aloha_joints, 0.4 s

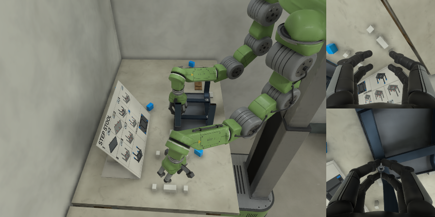R joints -26 -5 42 67 132 131 -7, 460 -13 933, 0 0 -100, -97 25 0, 0, tips 18 -5 146, 18 9 146, -18 7 146, -18 -6 146. L joints 33 -9 60 60 61 -137 -111, 468 403 1003, 13 -11 -99, 67 74 0, 37, tips 18 26 146, 18 -27 146, -18 -26 146, -18 27 146. Torso joints 840. Base. Camera 425 891 1874, 9 -70 -71, -100 -9 -4
[0.583, -0.165, 1.042, 1.044, 1.073, -2.385, -1.930, 0.29, 0.018, 0.026, 0.146, 0.018, -0.027, 0.146, -0.018, -0.026, 0.146, -0.018, 0.027, 0.146, -0.454, -0.089, 0.737, 1.165, 2.309, 2.283, -0.127, 0.00, 0.018, -0.005, 0.146, 0.018, 0.009, 0.146, -0.018, 0.007, 0.146, -0.018, -0.006, 0.146, 0.840, 0.000, 0.000, 0.000]

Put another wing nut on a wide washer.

[0.583, -0.165, 1.042, 1.044, 1.073, -2.385, -1.930, 0.29, 0.018, 0.026, 0.146, 0.018, -0.027, 0.146, -0.018, -0.026, 0.146, -0.018, 0.027, 0.146, -0.454, -0.086, 0.712, 1.167, 2.330, 2.250, -0.105, 0.00, 0.018, 0.006, 0.141, 0.018, -0.007, 0.137, -0.018, -0.011, 0.137, -0.018, 0.012, 0.137, 0.840, 0.000, 0.000, 0.000]
